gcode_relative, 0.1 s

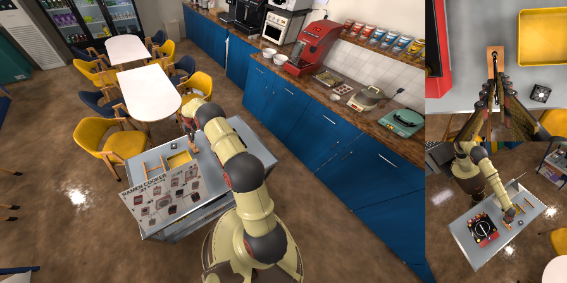R 763 86 110, 0 0 -100, -17 99 0, 6. Base. Head -19 53. Camera 53 169 1013, 57 -20 -80, -33 -95 0

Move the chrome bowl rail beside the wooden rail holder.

G91 G1 X0.3 Y-0.5 Z-2.6 A0.3 B0.2 C0.0 S0.4
